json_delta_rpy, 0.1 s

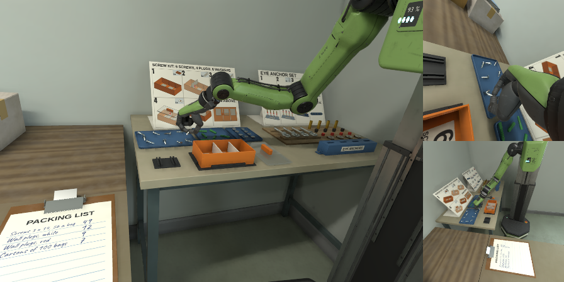R 466 -409 854, -7 -16 -98, 84 -55 3, 0, tips 18 37 106, 19 53 108, 6 44 65, -10 42 58. Base. Camera 555 384 1156, -20 -90 -37, -98 17 11

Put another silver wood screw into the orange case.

{"arm": {"position": {"x": -12.1, "y": 19.1, "z": 1.2}, "rotation": {"roll": 2.3, "pitch": -0.9, "yaw": -1.5}, "index": {"index_x": 0.4, "index_y": -1.6, "index_z": -0.5}}}
